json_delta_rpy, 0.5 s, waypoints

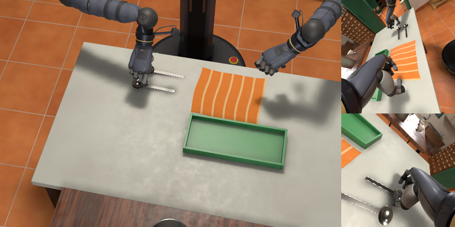R 546 -135 52, 0 0 -100, 100 -10 0, 16, tips 17 25 106, 17 68 107, 7 44 74, -10 40 66, -21 39 59. L 503 286 105, 0 -3 -100, -30 96 -3, 15, tips 17 -24 106, 18 -66 107, 6 -43 73, -10 -40 65, -21 -39 59. Base. Camera 1687 90 1616, -54 -7 -84, -11 99 -1

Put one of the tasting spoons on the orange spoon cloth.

{"right": {"position": {"x": -0.1, "y": 0.0, "z": -17.3}, "rotation": {"roll": 0.0, "pitch": 0.0, "yaw": 0.5}, "grip": 0.17, "thumb": {"thumb_x": 0.1, "thumb_y": 0.6, "thumb_z": 0.2}, "index": {"index_x": -0.3, "index_y": 0.6, "index_z": 0.7}, "middle": {"middle_x": 0.4, "middle_y": 0.1, "middle_z": 0.3}, "ring": {"ring_x": 0.0, "ring_y": 0.6, "ring_z": 0.2}, "little": {"little_x": 0.0, "little_y": 0.0, "little_z": 1.0}}, "left": {"position": {"x": -14.9, "y": 74.4, "z": -27.6}, "rotation": {"roll": 0.0, "pitch": -0.3, "yaw": -22.4}, "thumb": {"thumb_x": 0.0, "thumb_y": -0.5, "thumb_z": 1.0}, "index": {"index_x": -1.0, "index_y": -2.8, "index_z": 1.1}, "middle": {"middle_x": 0.4, "middle_y": 0.0, "middle_z": 1.6}, "ring": {"ring_x": -0.1, "ring_y": 0.2, "ring_z": 0.9}, "little": {"little_x": 0.0, "little_y": 0.0, "little_z": 0.9}}, "base": {"forward": 0.2, "left": 0.0, "turn_left": 0.0}}
